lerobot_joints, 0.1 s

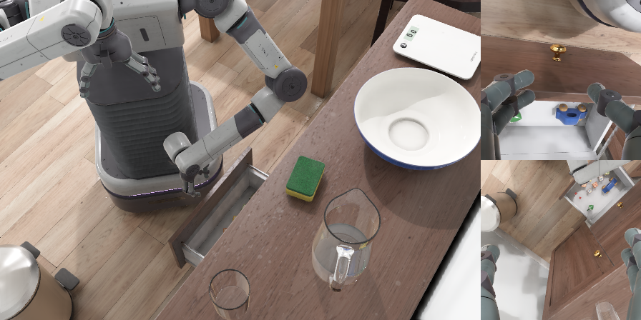R joints 136 12 -70 83 -70 115 169, 489 35 939, 0 0 -100, 0 100 0, 126, tips 0 -75 146, 12 74 147, -12 74 147. L joints 44 39 -76 105 -155 83 -150, 333 147 237, 0 18 -98, -77 63 11, 55, tips 0 37 145, 12 -36 146, -12 -36 147. Torso joints 55. Camera 1223 200 1734, -54 5 -84, 16 99 -4
{"right_j1.pos": 136.3, "right_j2.pos": 11.9, "right_j3.pos": -70.2, "right_j4.pos": 83.1, "right_j5.pos": -70.1, "right_j6.pos": 115.3, "right_j7.pos": 169.4, "right_grip.pos": 100, "right_thumb_x.pos": 0.0, "right_thumb_y.pos": -74.9, "right_thumb_z.pos": 145.6, "right_index_x.pos": 11.5, "right_index_y.pos": 73.7, "right_index_z.pos": 146.7, "right_middle_x.pos": -11.5, "right_middle_y.pos": 73.7, "right_middle_z.pos": 146.7, "left_j1.pos": 44.5, "left_j2.pos": 38.6, "left_j3.pos": -76.3, "left_j4.pos": 104.5, "left_j5.pos": -154.8, "left_j6.pos": 82.8, "left_j7.pos": -150.0, "left_grip.pos": 44, "left_thumb_x.pos": 0.0, "left_thumb_y.pos": 36.9, "left_thumb_z.pos": 145.1, "left_index_x.pos": 11.5, "left_index_y.pos": -35.6, "left_index_z.pos": 146.3, "left_middle_x.pos": -11.5, "left_middle_y.pos": -35.6, "left_middle_z.pos": 146.8, "t1.pos": 54.7}

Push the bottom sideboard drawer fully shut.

{"right_j1.pos": 136.3, "right_j2.pos": 11.9, "right_j3.pos": -70.2, "right_j4.pos": 83.1, "right_j5.pos": -70.0, "right_j6.pos": 115.3, "right_j7.pos": 169.4, "right_grip.pos": 100, "right_thumb_x.pos": 0.0, "right_thumb_y.pos": -74.9, "right_thumb_z.pos": 145.6, "right_index_x.pos": 11.5, "right_index_y.pos": 73.6, "right_index_z.pos": 146.8, "right_middle_x.pos": -11.5, "right_middle_y.pos": 73.6, "right_middle_z.pos": 146.8, "left_j1.pos": 49.4, "left_j2.pos": 34.6, "left_j3.pos": -84.9, "left_j4.pos": 97.1, "left_j5.pos": -153.9, "left_j6.pos": 78.4, "left_j7.pos": -150.7, "left_grip.pos": 45, "left_thumb_x.pos": 0.0, "left_thumb_y.pos": 37.5, "left_thumb_z.pos": 145.1, "left_index_x.pos": 11.5, "left_index_y.pos": -36.0, "left_index_z.pos": 146.3, "left_middle_x.pos": -11.5, "left_middle_y.pos": -36.7, "left_middle_z.pos": 146.8, "t1.pos": 54.9}
